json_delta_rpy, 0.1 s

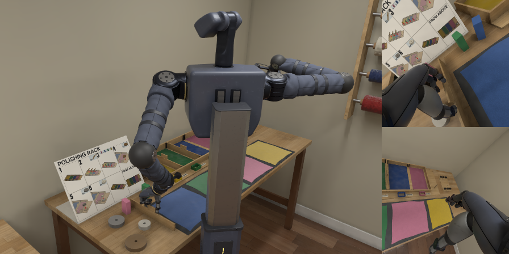R 420 -321 497, 0 0 -100, 100 0 0, 96, tips 15 -12 123, 21 106 124, 4 106 125, -13 107 122, -28 104 102. L 83 287 57, 0 0 -100, -74 -67 0, 38, tips 15 -10 124, 15 -84 126, 6 -43 74, -10 -40 66, -21 -39 60. Base. Camera -1253 326 1009, 91 -14 -38, -14 -99 4

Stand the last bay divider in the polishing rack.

{"left": {"grip": 0.35, "thumb": {"thumb_x": 0.0, "thumb_y": -1.3, "thumb_z": 0.0}, "index": {"index_x": -0.6, "index_y": 1.9, "index_z": 0.0}}}
